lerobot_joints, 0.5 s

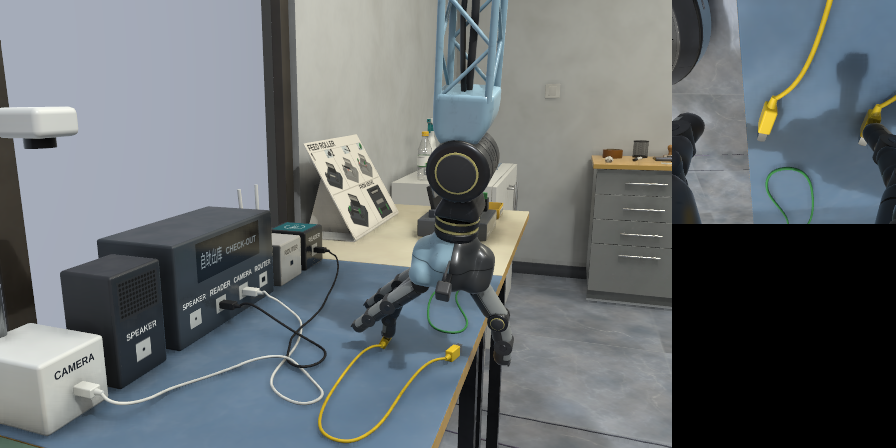R joints -4 51 -16 129 12 -3 -3, 532 -150 29, 5 -23 -97, 96 -25 11, 149, tips 0 -87 176, 30 125 157, 0 86 177, -30 125 157. Torso joints 604. Camera 603 678 382, 11 -97 -21, -99 -11 -1
{"j1.pos": -4.3, "j2.pos": 50.9, "j3.pos": -16.2, "j4.pos": 128.6, "j5.pos": 11.9, "j6.pos": -2.5, "j7.pos": -2.6, "grip.pos": 98, "thumb_x.pos": 0.0, "thumb_y.pos": -86.5, "thumb_z.pos": 175.8, "index_x.pos": 30.3, "index_y.pos": 124.5, "index_z.pos": 157.1, "middle_x.pos": 0.0, "middle_y.pos": 85.9, "middle_z.pos": 177.5, "ring_x.pos": -30.3, "ring_y.pos": 124.9, "ring_z.pos": 156.7, "t1.pos": 603.7}

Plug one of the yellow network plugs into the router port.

{"j1.pos": -4.2, "j2.pos": 51.1, "j3.pos": -16.0, "j4.pos": 129.2, "j5.pos": 12.0, "j6.pos": -2.9, "j7.pos": -2.5, "grip.pos": 88, "thumb_x.pos": 0.0, "thumb_y.pos": -85.9, "thumb_z.pos": 176.3, "index_x.pos": 30.3, "index_y.pos": 125.0, "index_z.pos": 156.7, "middle_x.pos": 0.0, "middle_y.pos": 80.7, "middle_z.pos": 179.3, "ring_x.pos": -30.3, "ring_y.pos": 124.8, "ring_z.pos": 156.9, "t1.pos": 603.6}
